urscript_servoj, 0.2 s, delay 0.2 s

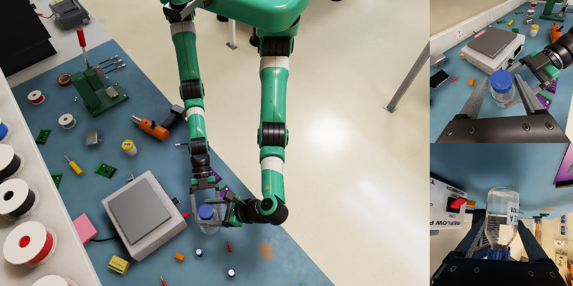R joints -42 46 44 -2 -25 2, 518 265 69, 68 60 -42, -66 75 0, 69. L joints 29 59 40 -124 103 -87, 519 266 135, 29 -77 -57, -94 -35 0, 59. Torso joints 257. Base. Camera 722 528 1020, -41 -37 -84, -57 82 -8
servoj([-0.7348, 0.7974, 0.7761, -0.0263, -0.4394, 0.0276]) # right
rq_move(34) # right
servoj([0.5124, 1.0372, 0.7043, -2.1637, 1.7945, -1.5144]) # left
rq_move(67) # left
set_torso([0.257])
set_base([0.000, 0.000, 0.0000])

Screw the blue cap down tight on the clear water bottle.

servoj([-0.7344, 0.7958, 0.7767, -0.0256, -0.4367, 0.0274]) # right
rq_move(65) # right
servoj([0.5149, 0.8139, 1.1850, -2.1584, 1.7593, -1.1770]) # left
rq_move(68) # left
set_base([0.000, 0.000, -0.0001])
